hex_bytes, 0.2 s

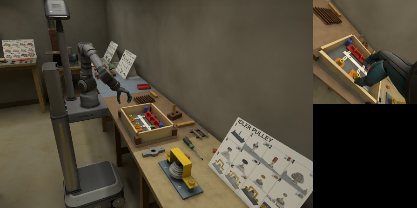R -198 556 1226, -1 100 0, 90 1 43, 43, tips 13 12 105, 18 67 106, 3 67 105. Base. Camera 765, 1 42 91, 100 -2 0

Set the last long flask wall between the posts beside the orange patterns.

8267E87888008008003657FF77080080189A801800899801800800800
